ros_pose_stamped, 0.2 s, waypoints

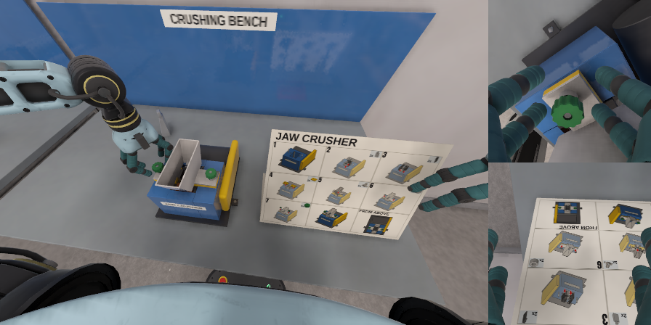R 284 -369 271, 0 0 -100, 0 100 0, 112, tips 19 -66 131, 19 66 131, -19 66 131, -19 -66 131. L 377 278 183, -1 0 -100, 79 -61 -1, 40, tips 19 28 131, 19 -28 131, -19 -29 131, -19 28 131. Camera 126 6 540, 60 5 -79, 9 -100 0
right_pose: {position: {x: 0.2838, y: -0.3686, z: 0.2708}, orientation: {x: 0.000, y: -1.000, z: 0.000, w: 0.001}}
right_gripper: {position: 0.1117}
right_thumb: {thumb_x: 0.0186, thumb_y: -0.0659, thumb_z: 0.1311}
right_index: {index_x: 0.0186, index_y: 0.0657, index_z: 0.1312}
right_middle: {middle_x: -0.0186, middle_y: 0.0657, middle_z: 0.1312}
right_ring: {ring_x: -0.0186, ring_y: -0.0657, ring_z: 0.1312}
left_pose: {position: {x: 0.3771, y: 0.2775, z: 0.1834}, orientation: {x: -0.898, y: -0.441, z: 0.002, w: 0.003}}
left_gripper: {position: 0.0397}
left_thumb: {thumb_x: 0.0186, thumb_y: 0.0282, thumb_z: 0.1310}
left_index: {index_x: 0.0186, index_y: -0.0276, index_z: 0.1307}
left_middle: {middle_x: -0.0186, middle_y: -0.0286, middle_z: 0.1310}
left_ring: {ring_x: -0.0186, ring_y: 0.0282, ring_z: 0.1311}

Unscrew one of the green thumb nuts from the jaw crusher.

right_pose: {position: {x: 0.2836, y: -0.3683, z: 0.2710}, orientation: {x: 0.000, y: -1.000, z: 0.000, w: 0.001}}
right_thumb: {thumb_x: 0.0186, thumb_y: -0.0658, thumb_z: 0.1312}
left_pose: {position: {x: 0.3787, y: 0.2769, z: 0.1831}, orientation: {x: -0.918, y: -0.396, z: -0.001, w: 0.001}}
left_gripper: {position: 0.0400}
left_thumb: {thumb_x: 0.0186, thumb_y: 0.0281, thumb_z: 0.1312}
left_index: {index_x: 0.0186, index_y: -0.0278, index_z: 0.1308}
left_middle: {middle_x: -0.0186, middle_y: -0.0291, middle_z: 0.1310}
left_ring: {ring_x: -0.0186, ring_y: 0.0285, ring_z: 0.1311}
